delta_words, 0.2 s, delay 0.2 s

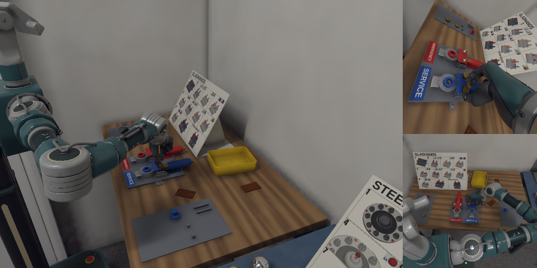R -164 571 894, -1 100 0, 3 0 100, 25, tips 15 27 125, 24 67 125, 6 67 125, -10 41 66, -22 39 59. Base. Camera 1530, 0 46 89, 100 1 0

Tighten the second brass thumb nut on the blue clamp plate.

R right 1 down 11 near 1i500500500m500500500r500500500l500500499 B500500500
